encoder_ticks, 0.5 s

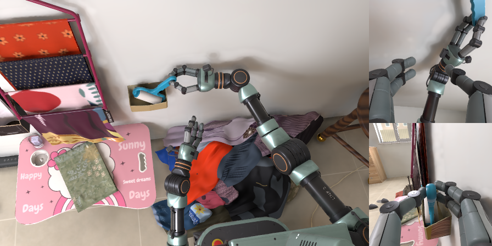R joints 74 -23 24 77 -61 13, 696 233 694, 16 99 -3, 99 -16 -2, 9, tips 0 -12 144, 12 13 146, -12 14 146. L joints -6 10 128 52 -28 163, 561 166 593, 90 -42 16, -1 34 94, 49, tips 0 34 145, 12 -33 147, -12 -33 146. Torso joints 186. Camera 89 309 1694, 40 -8 -91, -14 -99 3
2888,1791,2323,2921,1357,2191,9,0,-12,144,12,13,146,-12,14,146,1979,2161,3506,2640,1731,3906,49,0,34,145,12,-33,147,-12,-33,146,186

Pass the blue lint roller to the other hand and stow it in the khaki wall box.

2886,1790,2327,2920,1357,2192,17,0,-17,145,12,18,147,-12,18,147,1979,2162,3506,2639,1731,3907,49,0,34,145,12,-33,147,-12,-33,147,186
